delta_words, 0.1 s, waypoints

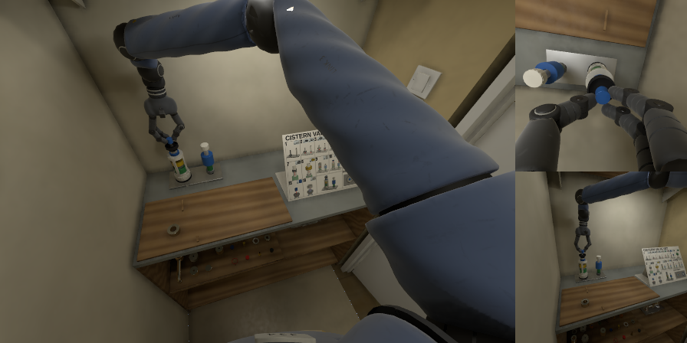R -372 471 689, -8 100 -1, -94 -8 -34, 10, tips 0 -17 176, 15 20 178, -15 11 176. Camera 1542, 0 70 71, 100 0 0

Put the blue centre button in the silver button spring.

R down 5 away 2 close 10t500505498i500490497m500500500
